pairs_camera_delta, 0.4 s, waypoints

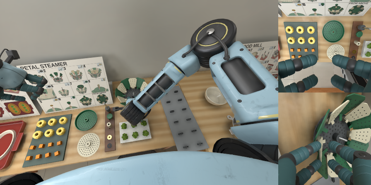R -31 66 598, -4 -3 100, -8 -100 -3, 11, tips 19 -13 131, 19 14 131, -19 13 131, -19 -13 130. L -365 12 375, 0 54 84, 99 -13 8, 20, tips 19 18 109, 19 -18 109, -19 -18 109, -19 18 109. Base. Head -9 57. Camera 644, 0 -54 -84

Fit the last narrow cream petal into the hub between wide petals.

R: position x=+0 y=+0 z=+0 rotation rx=+0.0 ry=+0.0 rz=+0.0 grip=+3 thumb thumb_x=+0 thumb_y=-3 thumb_z=+1 index index_x=+0 index_y=-1 index_z=+0 middle middle_x=+0 middle_y=+0 middle_z=+0 ring ring_x=+0 ring_y=-1 ring_z=+1 | L: position x=+0 y=+0 z=+0 grip=+6 thumb thumb_x=+0 thumb_y=+7 thumb_z=+8 index index_x=+0 index_y=-7 index_z=+8 middle middle_x=+0 middle_y=-6 middle_z=+8 ring ring_x=+0 ring_y=+7 ring_z=+8 | base forward=+0 left=+0 turn_left=+0.0 | head pan=+0.1 tilt=+0.0
